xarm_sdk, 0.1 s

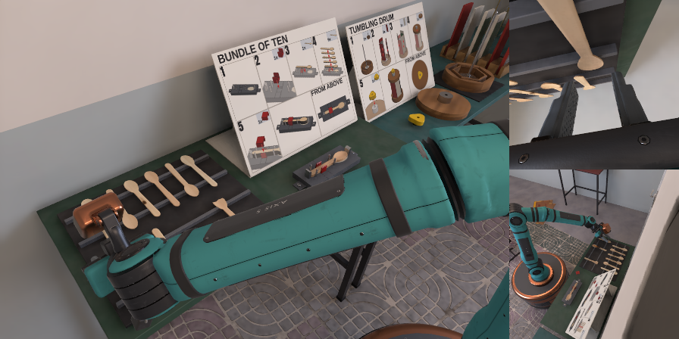R 520 542 42, 77 17 -61, -22 98 0, 37. Camera 42 538 618, 64 -39 -65, -49 -87 4
arm.set_servo_cartesian([519.8, 542.2, 42.4, -179.6, 52.1, -167.1])
arm.set_gripper_position(289)

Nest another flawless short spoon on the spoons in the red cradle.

arm.set_servo_cartesian([528.1, 543.9, 28.3, -180.0, 52.1, -167.6])
